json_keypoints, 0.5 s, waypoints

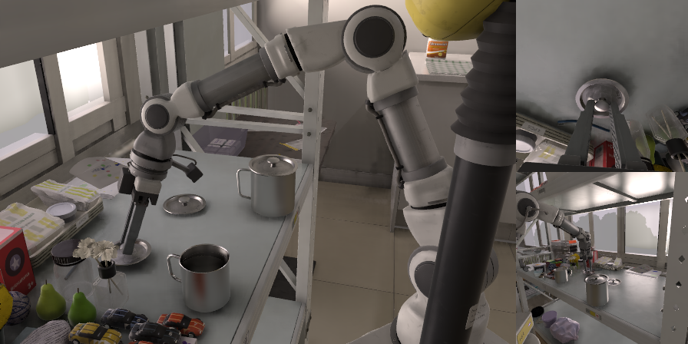R 379 402 36, 6 35 -94, -98 17 0, 21. Camera -330 539 485, 79 -45 -41, -49 -87 0
{"arm": {"points": [372.6, 360.9, 148.5, 399.8, 398.8, 36.0, 359.0, 405.9, 36.2]}}

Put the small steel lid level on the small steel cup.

{"arm": {"points": [323.4, 314.2, 209.4, 344.1, 351.1, 96.7, 324.8, 356.7, 96.8]}}
